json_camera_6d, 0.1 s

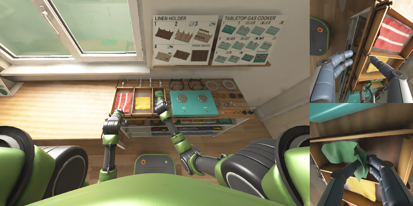R 44 12 932, -2 19 98, -1 98 -19, 0, tips 0 -4 146, 12 8 148, -12 8 148. L -234 112 778, 3 22 98, -22 -95 22, 40, tips 0 29 145, 12 -28 147, -12 -28 147. Base. Head 0 58. Camera 1646, 0 -53 -85
{"right": {"position": [0.044, 0.012, 0.932], "rotation": [1.000, 0.012, 0.014, -0.009, 0.982, -0.190], "gripper": 0.000, "thumb": [0.000, -0.004, 0.146], "index": [0.012, 0.008, 0.148], "middle": [-0.012, 0.008, 0.148]}, "left": {"position": [-0.234, 0.112, 0.778], "rotation": [-0.975, 0.223, -0.018, -0.222, -0.951, 0.218], "gripper": 0.040, "thumb": [0.000, 0.029, 0.145], "index": [0.012, -0.028, 0.147], "middle": [-0.012, -0.028, 0.147]}, "base": [0.000, 0.000, 0.000], "head": [-0.001, 1.013]}

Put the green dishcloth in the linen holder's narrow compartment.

{"right": {"position": [0.043, 0.026, 0.934], "rotation": [1.000, 0.012, 0.013, -0.009, 0.975, -0.222], "gripper": 0.000, "thumb": [0.000, 0.027, 0.125], "index": [0.012, -0.018, 0.133], "middle": [-0.012, -0.018, 0.133]}, "left": {"position": [-0.234, 0.112, 0.778], "rotation": [-0.975, 0.223, -0.018, -0.222, -0.951, 0.218], "gripper": 0.041, "thumb": [0.000, 0.030, 0.145], "index": [0.012, -0.029, 0.147], "middle": [-0.012, -0.028, 0.146]}, "base": [0.000, 0.000, 0.000], "head": [-0.001, 1.013]}
